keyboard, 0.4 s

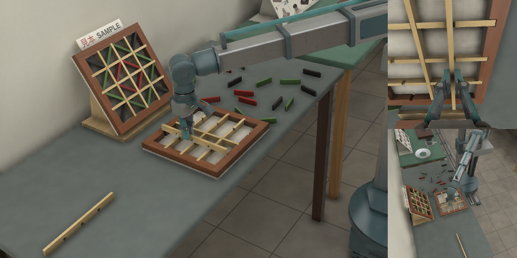R -98 858 1254, -3 100 2, -60 0 -80, 7. Camera 910, -5 56 83, 100 9 0

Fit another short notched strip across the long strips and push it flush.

> f3 s1 k1 l1 x7
